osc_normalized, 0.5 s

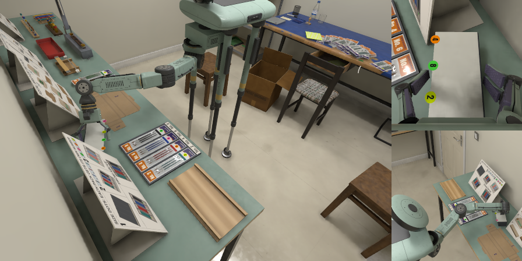R 940 175 48, 23 49 -84, 91 -42 0, 110. Base. Camera 1064 1004 851, -48 -53 -70, -78 62 6

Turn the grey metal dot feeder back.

[0.001, 0.002, -0.003, 0.000, 0.000, 0.000, -0.17, 0.000, 0.000, 0.000]
